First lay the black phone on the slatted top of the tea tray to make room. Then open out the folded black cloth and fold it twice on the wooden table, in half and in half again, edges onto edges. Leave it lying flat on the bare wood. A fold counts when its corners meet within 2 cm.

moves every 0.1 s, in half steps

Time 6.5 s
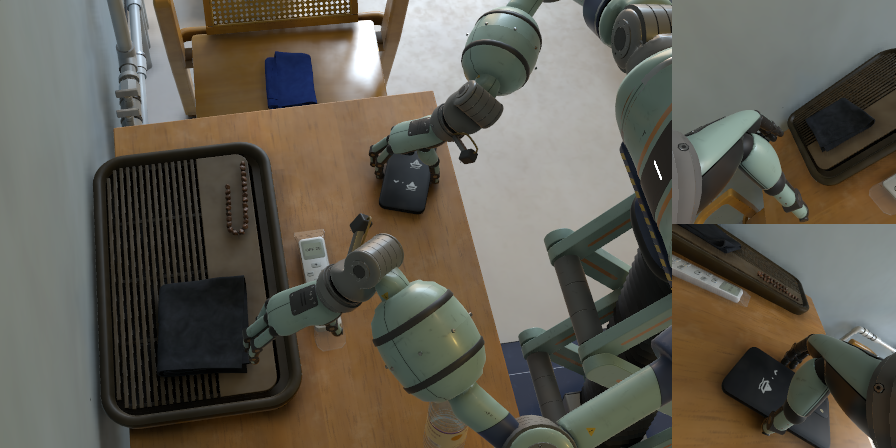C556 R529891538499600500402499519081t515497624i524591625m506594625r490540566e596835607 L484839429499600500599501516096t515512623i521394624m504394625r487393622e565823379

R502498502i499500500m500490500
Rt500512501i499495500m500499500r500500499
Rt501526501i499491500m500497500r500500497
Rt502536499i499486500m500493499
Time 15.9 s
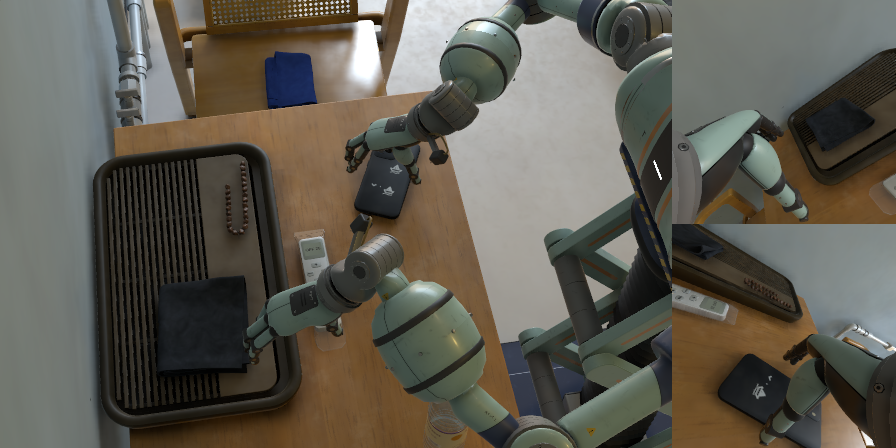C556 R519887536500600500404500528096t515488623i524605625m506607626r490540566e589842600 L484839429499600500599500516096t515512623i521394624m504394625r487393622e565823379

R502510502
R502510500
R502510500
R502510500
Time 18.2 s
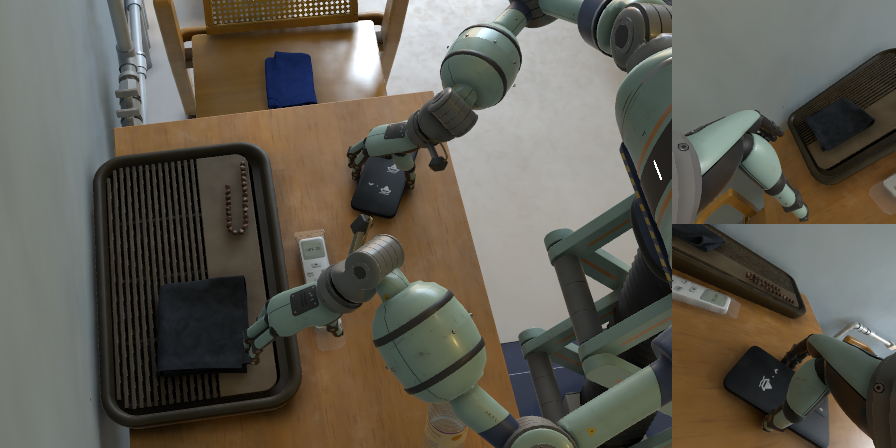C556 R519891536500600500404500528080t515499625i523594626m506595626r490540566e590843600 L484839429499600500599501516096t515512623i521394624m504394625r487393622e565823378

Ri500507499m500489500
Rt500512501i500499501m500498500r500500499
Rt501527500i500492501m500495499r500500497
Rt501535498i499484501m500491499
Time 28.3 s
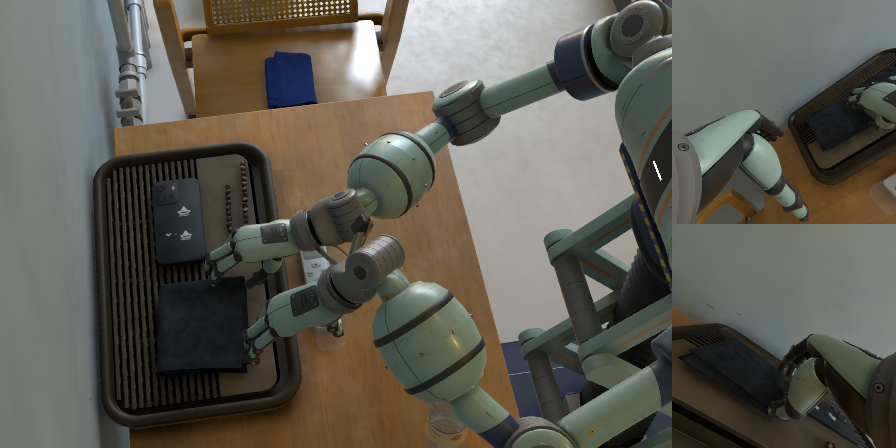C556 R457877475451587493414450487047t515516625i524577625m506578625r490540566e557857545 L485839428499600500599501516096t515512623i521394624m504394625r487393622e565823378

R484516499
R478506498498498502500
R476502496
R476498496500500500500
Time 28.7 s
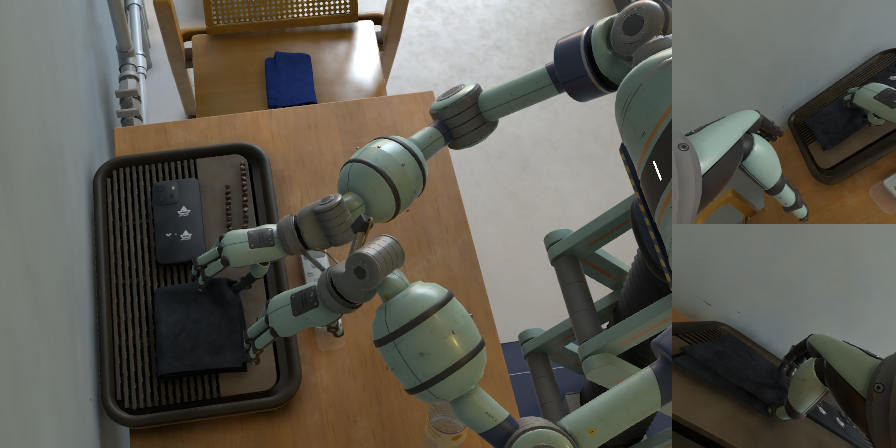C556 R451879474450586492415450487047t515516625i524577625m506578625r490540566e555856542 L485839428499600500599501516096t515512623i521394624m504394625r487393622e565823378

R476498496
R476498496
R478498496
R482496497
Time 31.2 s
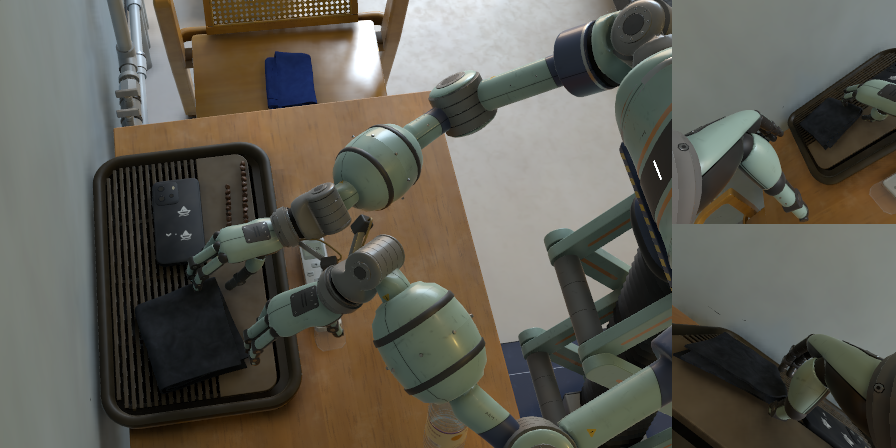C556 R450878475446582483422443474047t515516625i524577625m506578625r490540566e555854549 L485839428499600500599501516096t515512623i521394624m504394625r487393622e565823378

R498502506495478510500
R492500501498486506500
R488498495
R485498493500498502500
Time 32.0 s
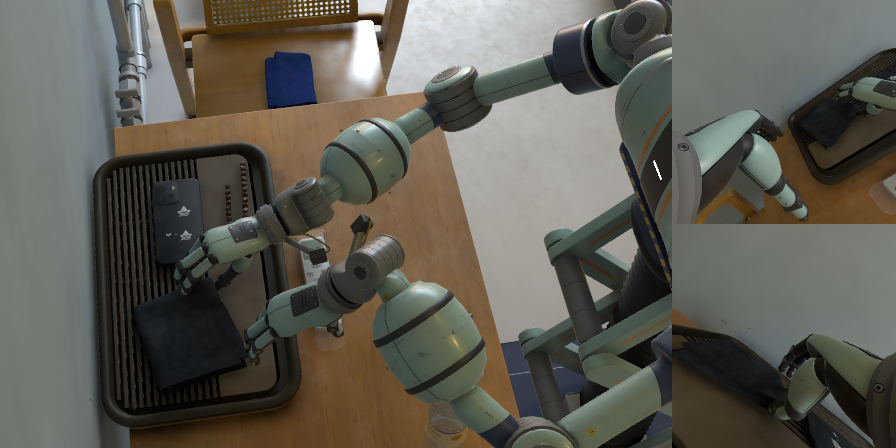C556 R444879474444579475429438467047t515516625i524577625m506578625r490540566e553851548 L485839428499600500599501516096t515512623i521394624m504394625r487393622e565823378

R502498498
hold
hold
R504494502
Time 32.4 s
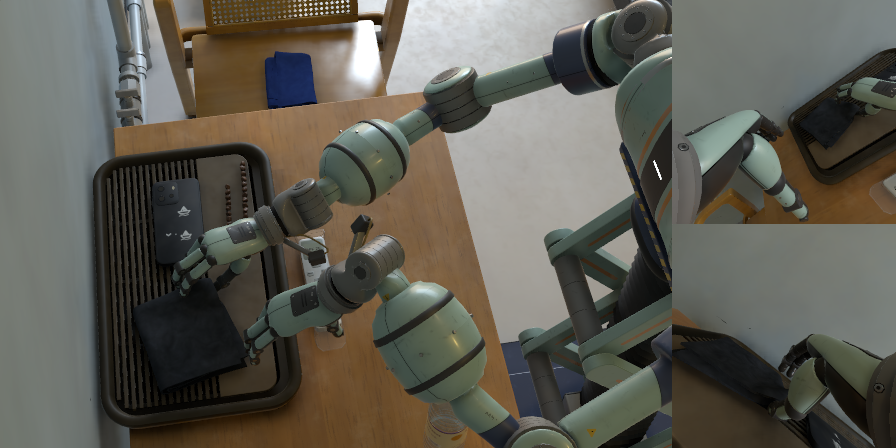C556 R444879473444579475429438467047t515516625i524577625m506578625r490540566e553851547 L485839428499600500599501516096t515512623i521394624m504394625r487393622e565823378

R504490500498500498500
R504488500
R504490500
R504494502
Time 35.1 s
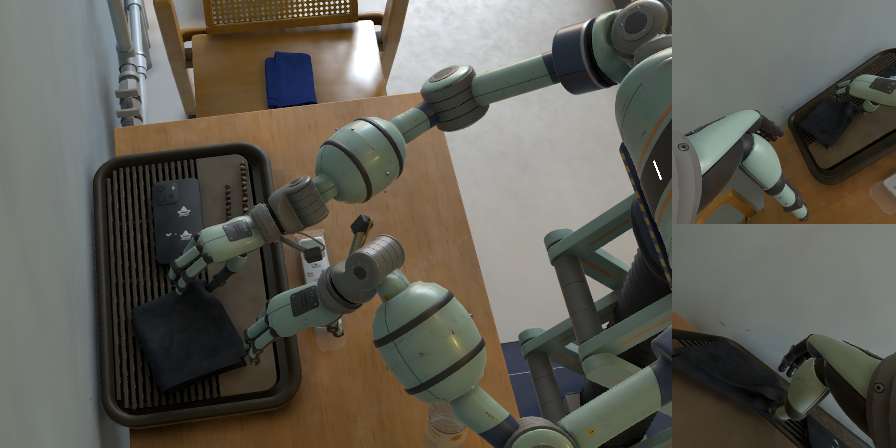C556 R442877473444578474429438467047t515516625i524577625m506578625r490540566e552850547 L485839428499600500599501516096t515512623i521394624m504394625r487393622e565823378

R502498500
hold
hold
R504494500
R506490500502502500500
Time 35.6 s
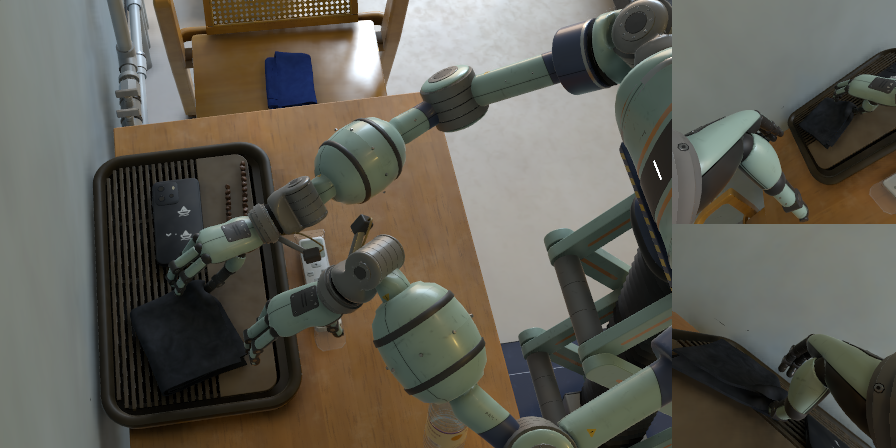C556 R442877473444578473429438467047t515516625i524577625m506578625r490540566e551850547 L485839428499600500599501516096t515512623i521394624m504394625r487393622e565823378

R506488500
R506486498e485482489
R506486500500500498500e483480489
R506488500e487486485
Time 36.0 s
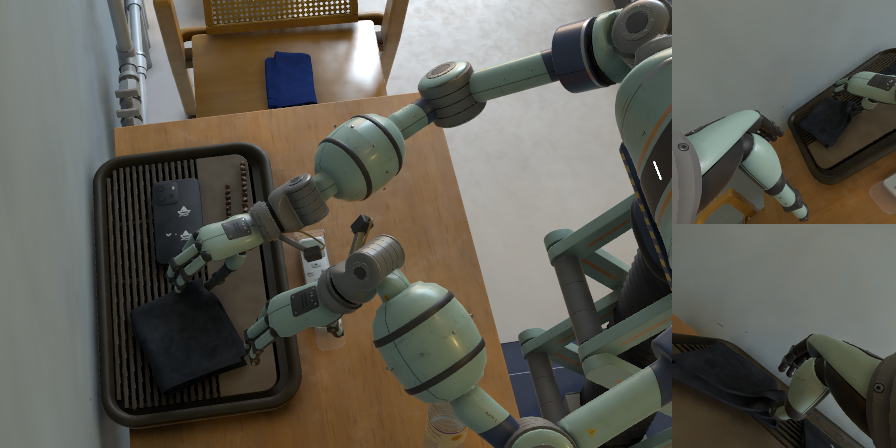C556 R442874473444579475428439467047t515516625i524577625m506578625r490540566e550848548 L485839428499600500599500516096t515512623i521394624m504394625r487393622e565823378

Re491492483
hold
hold
hold
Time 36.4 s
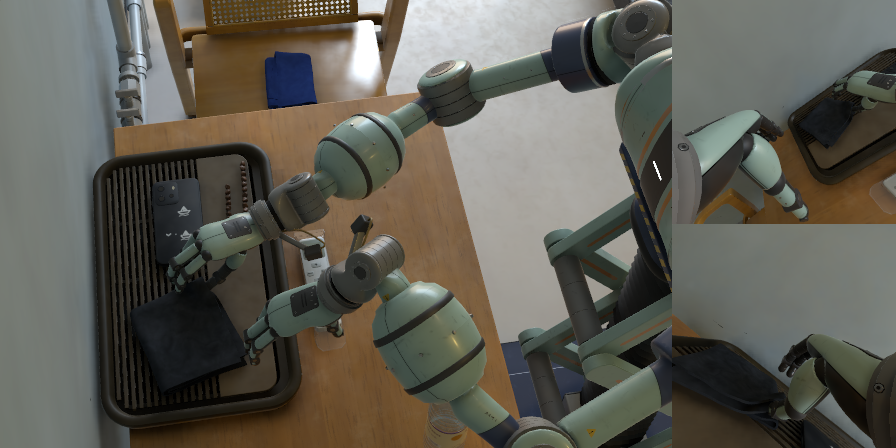C556 R442874472444579475428439467047t515516625i524577625m506578625r490540566e550848548 L485839428499600500599501516096t515512623i521394624m504394625r487393622e565823378

R498500498
R492502495
R489502493
R487504493
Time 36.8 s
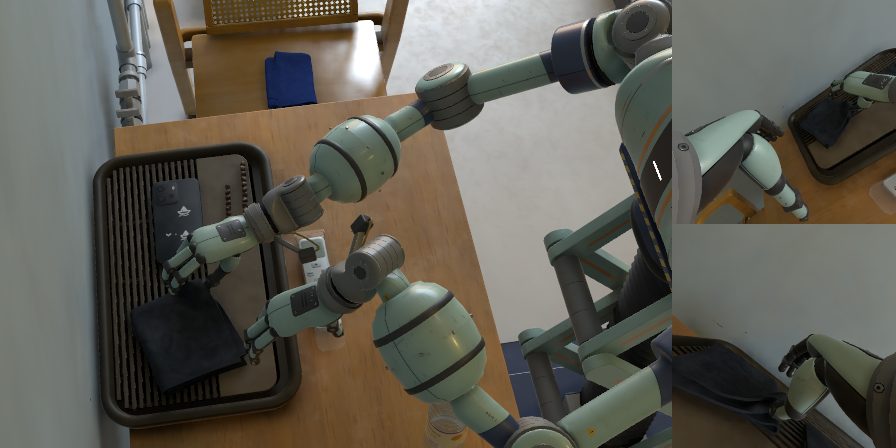C556 R440875471445579474428439467047t515516625i524577625m506578625r490540566e549847546 L485839428499600500599501516096t515512623i521394624m504394625r487393622e565823378

R489504493500500502500
R493504492
R498502496
hold
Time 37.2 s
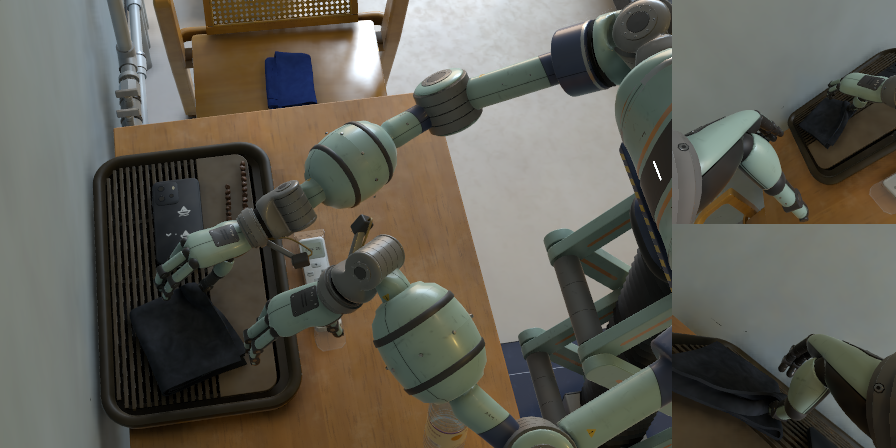C556 R437876470444579475429438467047t515516625i524577625m506578625r490540566e548847542 L485839428499600500599501516096t515512623i521394624m504394625r487393622e565823378

hold
hold
R506492502498500500500
R506488502
R508484501
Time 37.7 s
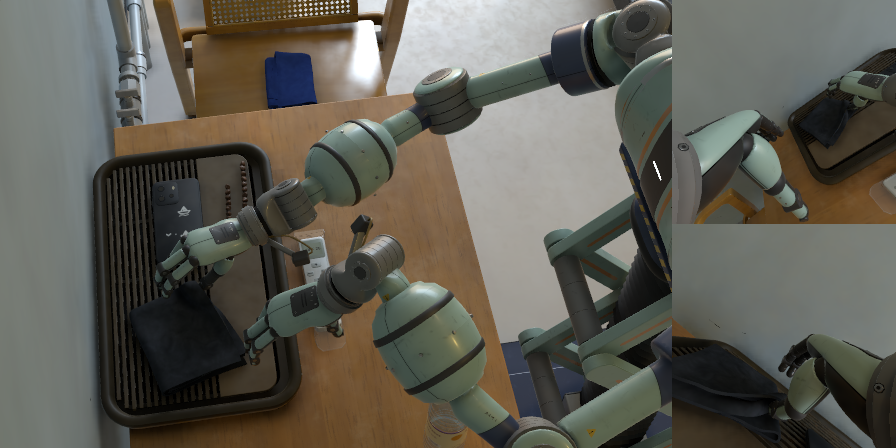C556 R438874470444578474429438467047t515516625i524577625m506578625r490540566e548846543 L485839428499600500599500516096t515512623i521394624m504394625r487393622e565823378

R510480501
R508482503
R508484501
hold
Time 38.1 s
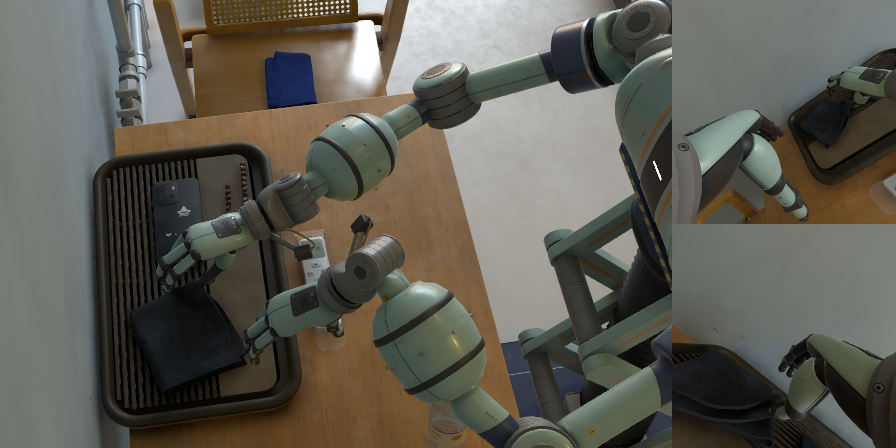C556 R439871471444578474429438467047t515516625i524577625m506578625r490540566e548845545 L485839428499600500599501516096t515512623i521394624m504394625r487393622e565823378

hold
hold
R504500500t500504500i500496500m500497500
R504502500t500506500i500493500m500493500
R504506500i500495500m500490500
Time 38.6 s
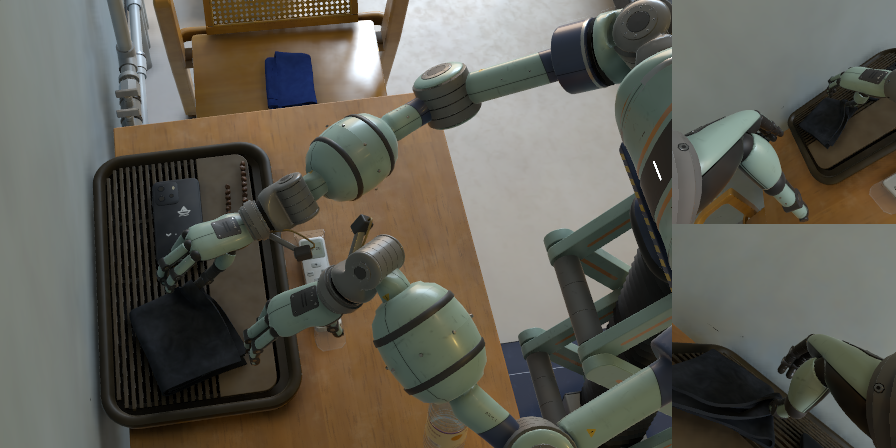C556 R438872471444578474429438467039t515519625i524573625m506573625r490540566e548845545 L485839428499600500599501516096t515512623i521394624m504394625r487393622e565823378

R504508500t500505500i500495500m500495500
R504508500t500505500i500495500m500496500
R504506500t500505500i500496500
R504506500t500507498m500496499r500500499
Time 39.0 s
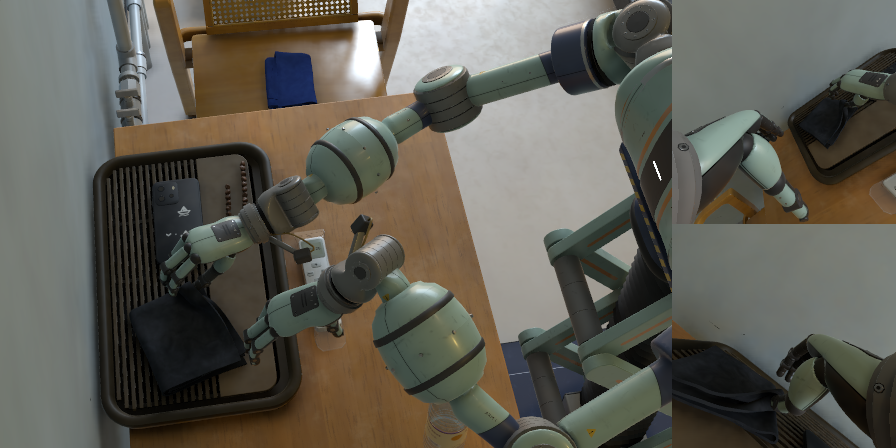C556 R438874471444578474429438467028t515525625i524568625m506568625r490540566e548846544 L485839428499600500599501516096t515512623i521394624m504394625r487393622e565823378

R504506500500500498500t500502500m500499500r500499500
R504506500r500499500
R504504502r500500501
hold
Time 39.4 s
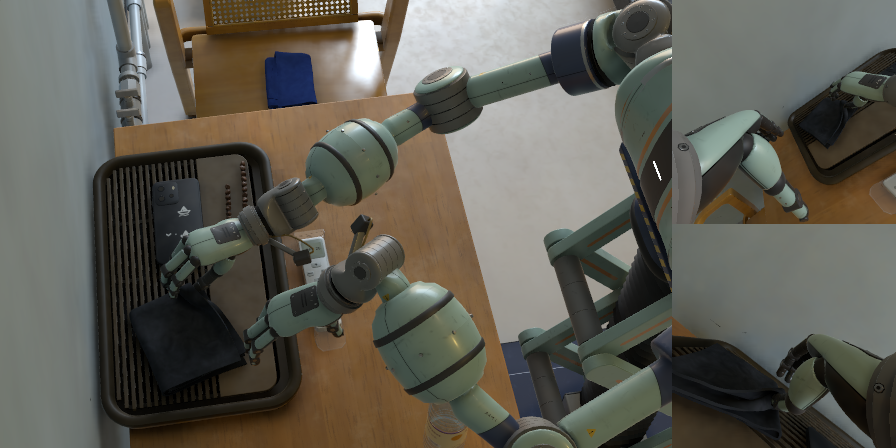C556 R438875471445579474428439467026t515526625i524567625m506567625r490540566e548847543 L485839428499600500599501516096t515512623i521394624m504394625r487393622e565823378

R504500502r500501500
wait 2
Rt500503500i500498500m500498500
Rt500507500i500495500m500495500
Ri500495500
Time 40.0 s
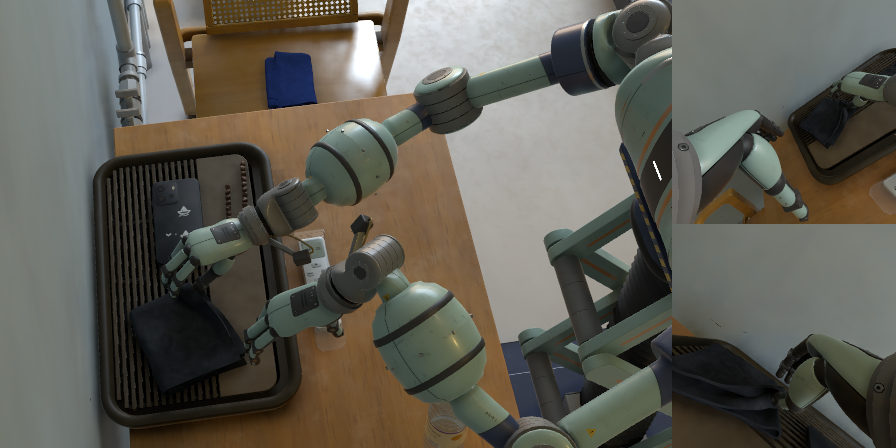C556 R438875471444579474428439467019t515530625i524564625m506564625r490541566e548847543 L485839428499600500599501516096t515512623i521394624m504394625r487393622e565823378

Rt500506500i500495500m500495500
Rt500506500i500495500m500495500
Rt500506500i500495500m500495500
Rt500506500i500495500m500495500
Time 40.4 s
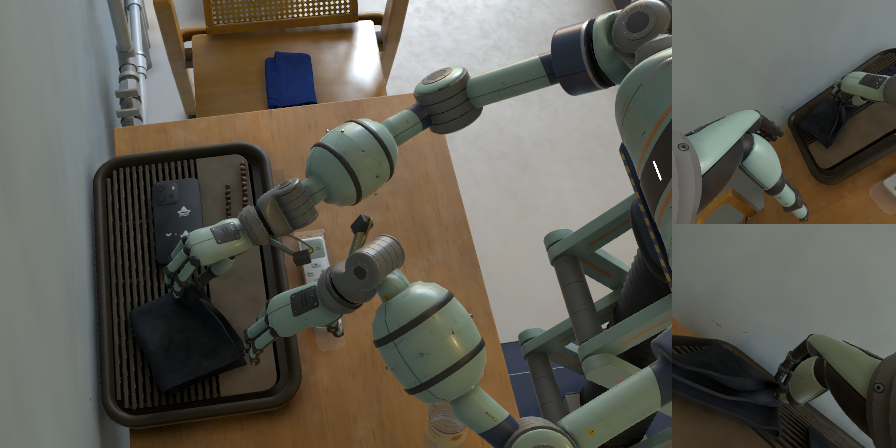C556 R438875471444579474428439467006t515537625i524558626m506558625r490541566e548847543 L485839428499600500599501516096t515512623i521394624m504394625r487393622e565823378

Rt500506500i500494500m500495500
Rt500506500i500494500m500495500
Rt500507500i500494500m500494500
Rt500507499i500493499m500494499
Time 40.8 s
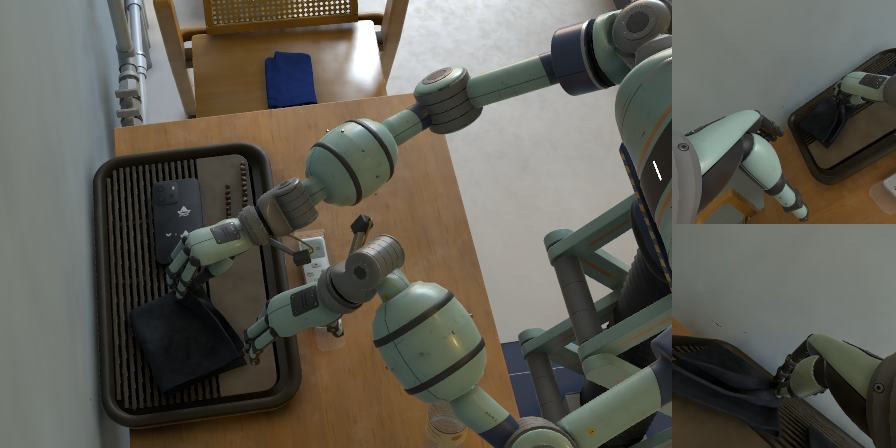C556 R438875471444579474428439467000t515540626i525554627m507555627r490541566e548847543 L485839428499600500599501516096t515512623i521394624m504394625r487393622e565823378

Rt500505499i499492498m500492499
Rt500514496i498493498m499494497
Rt502528490i496488495m498488493r500500497
Rt504541481i494482492m497483489
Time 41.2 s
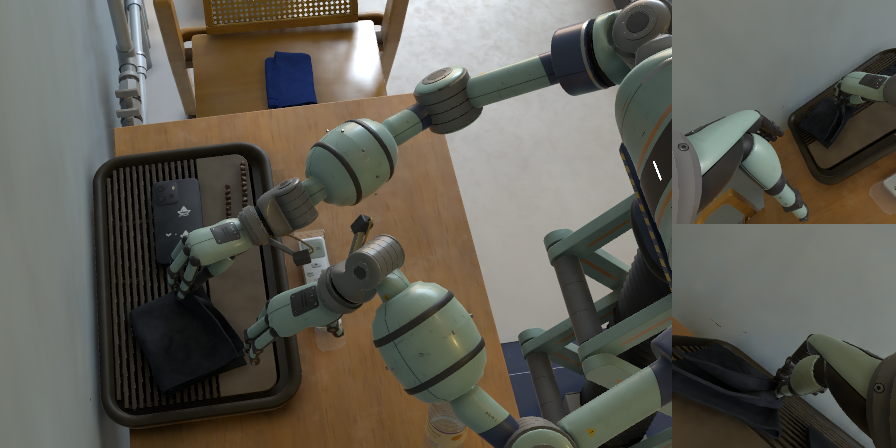C556 R438875471444579474428439467000t516541626i526552626m506552626r490541565e548847543 L485839428499600500599501516096t515512623i521394624m504394625r487393622e565823378

Rt505544478i493480491m498480488r500500497
Rm498481489r500500497
Ri494479490
Rt504542479r500500497
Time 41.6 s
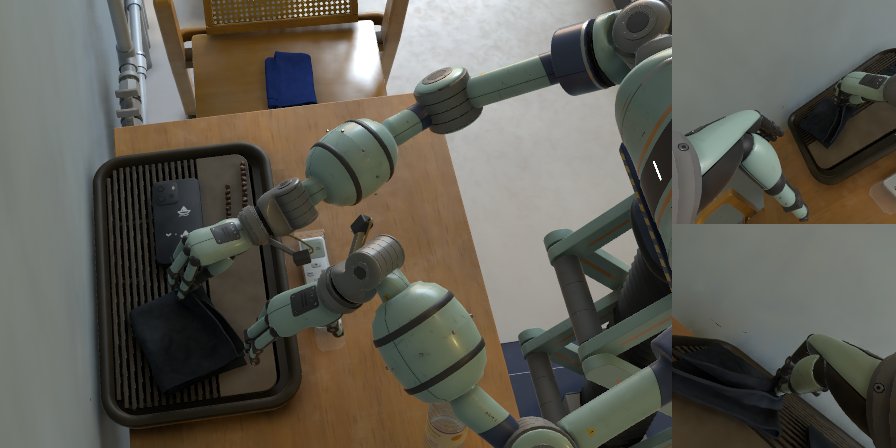C556 R438875471444579474428439467000t516542626i526552626m507552626r490541561e548847543 L485839428499600500599501516096t515512623i521394624m504394625r487393622e565823378

Rr500500497
Ri492480491
Rr500501497
hold
Rr500501498
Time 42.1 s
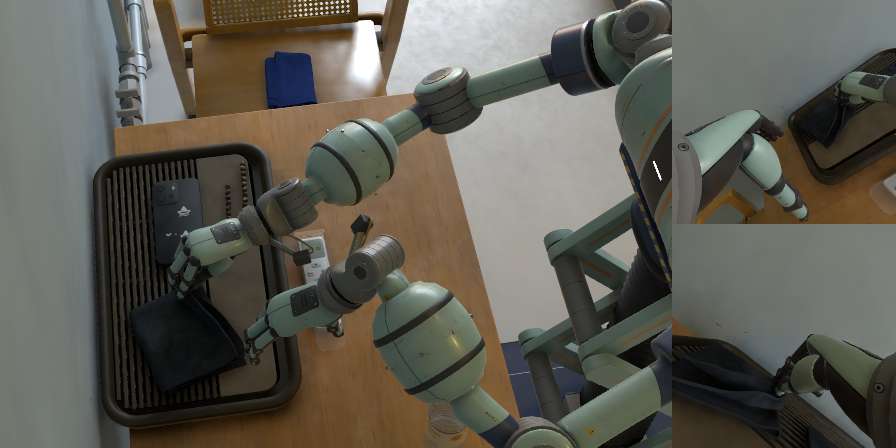C556 R438875471444579474428439467000t516542626i525553626m507551626r490542557e548847543 L485839428499600500599501516096t515512623i521394624m504394625r487393622e565823378

Rr500501499
R506492500r500501499e491480481 L502492502e495492510
R506478500r500501499e491468481 L502480502e495480510
R504462500e490456479 L504464502e495468510
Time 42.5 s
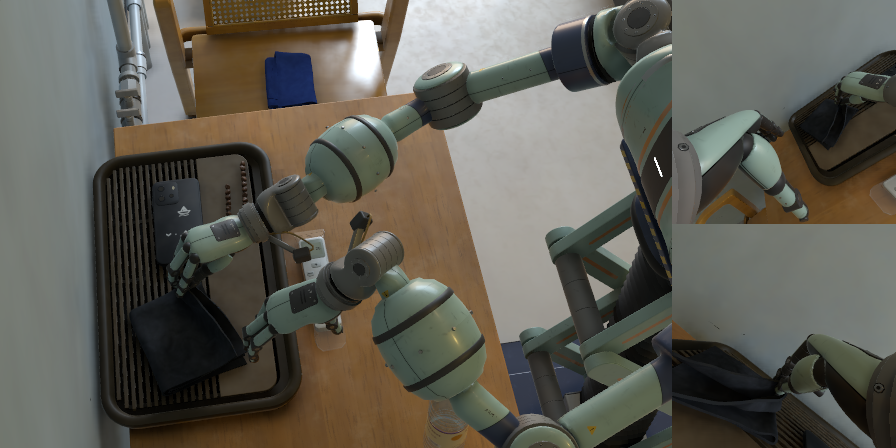C556 R438872471444579474428439467000t516542626i525553626m507551626r490543556e548844544 L484836429500600500599500516096t515512623i521394624m504394625r487393622e565821378

R504454500e490450479 L506454500e495460510
R506446500e489446483 L504446500e493454511
R506454500e491448481 L502454500e493458511
R504458500e490450479 L504458502e495460512
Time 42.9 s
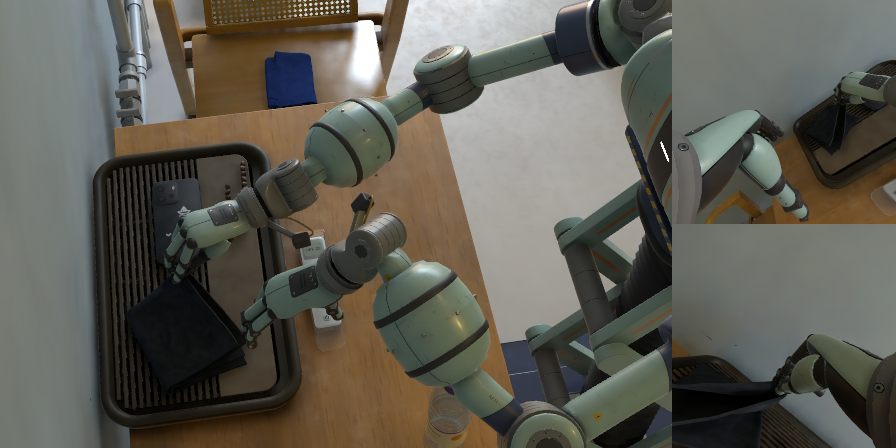C556 R438862471444579474428439467000t516542626i525553626m507551626r490543556e548835544 L484826428499600500599501516096t515512623i521394624m504394625r487393622e565812378

R504462500e492452477 L504462502e495462510
R506460500e492452477 L504460502e495462510
R506458500e492450478 L504458500e495460510
R506458500e492450477 L504460500e495460510
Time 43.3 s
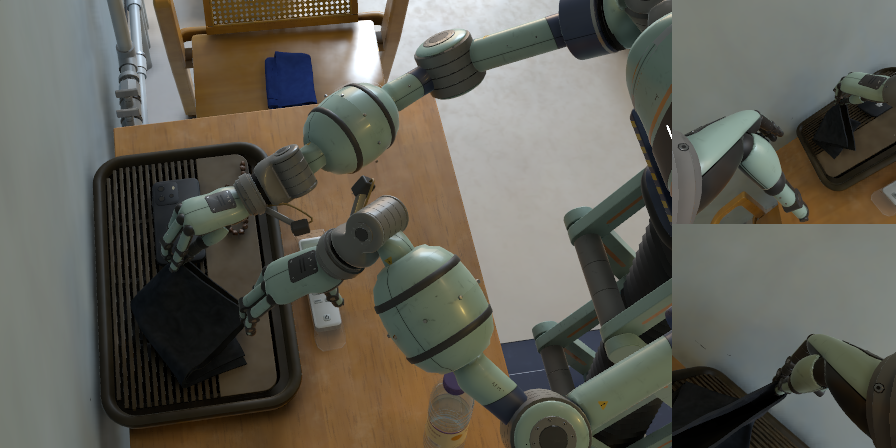C556 R438853471444579474428439467000t516542626i525553626m507551626r490543556e548826544 L485817428499600500599501516096t515512623i521394624m504394625r487393622e565803378

R506460500e492450477 L504460500e495460510
R506458500e490450477 L502456502e493458513
R504458502e490450477 L502458502e493458513
R504460502e492452475 L504462502e495462510
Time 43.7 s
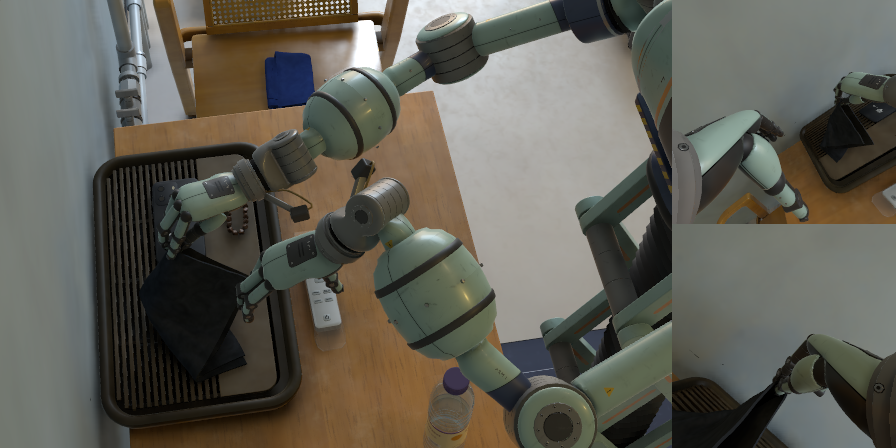C556 R438844471444579474428439467000t516542626i525553626m507551626r490543556e548817544 L484808429500600500599500516096t515512623i521394624m504394625r487393622e565794379

R506466500e492452473 L504466500e497464510
R506476500e494460470 L504476500e497470510
R506490500 L504490500
hold
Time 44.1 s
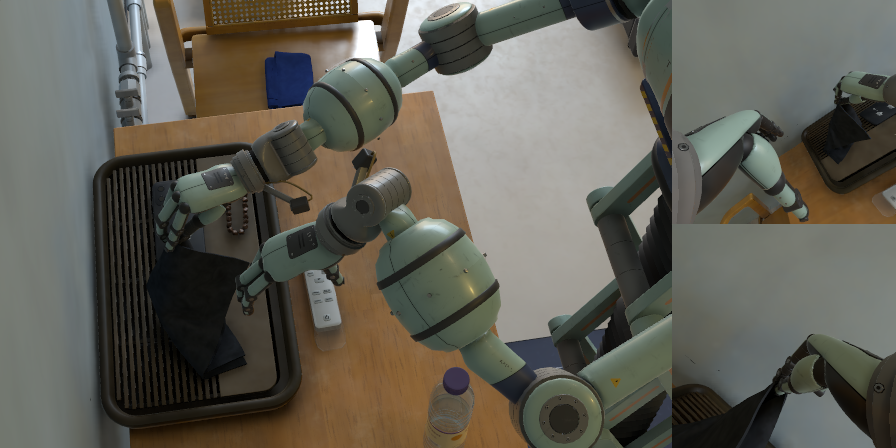C556 R438840470444579474428439467000t516542626i525553626m507551626r490543556e549811544 L485804428499600500599501516096t515512623i521394624m504394625r487393622e565788378

hold
L502494502
hold
hold
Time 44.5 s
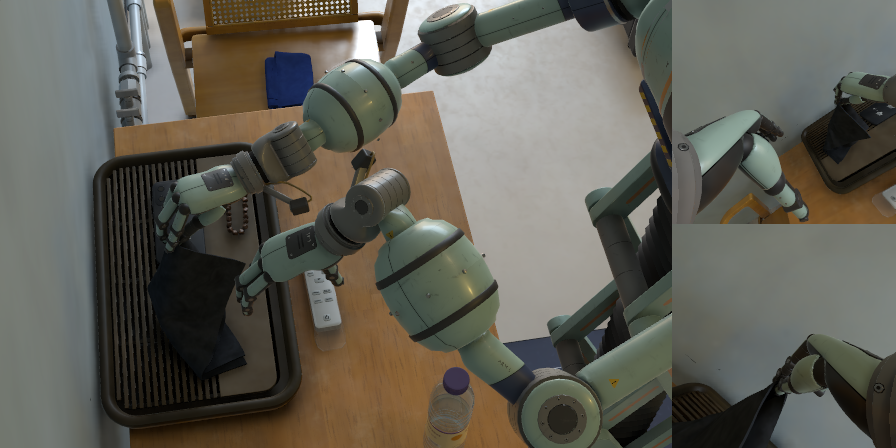C556 R438840471445579474428439467000t516542626i525553626m507551626r490543556e549811544 L484804428500600500599500516096t515512623i521394624m504394625r487393622e565788378

hold
hold
hold
hold
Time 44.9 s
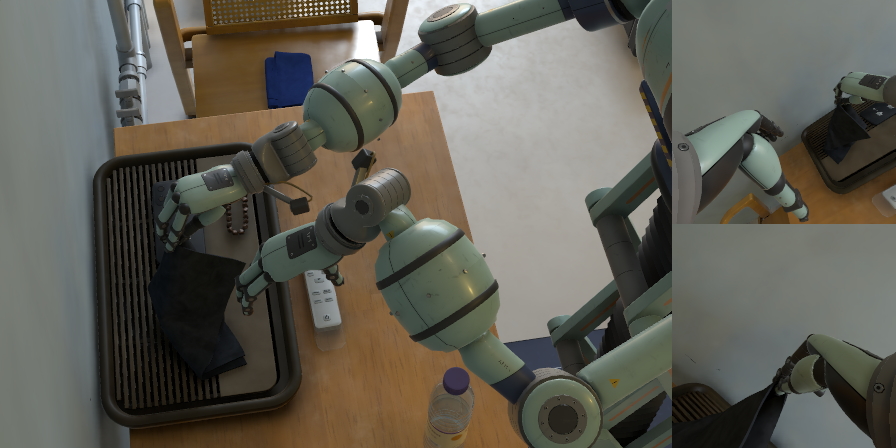C556 R438840471444579474428439467000t516542626i525553626m507551626r490543556e549811544 L484804428499600500599500516096t515512623i521394624m504394625r487393622e565788378

Li501500500r500507501
Li502500500m501500500r500533498
Lm502500500r502562474
Li502500500r502556453
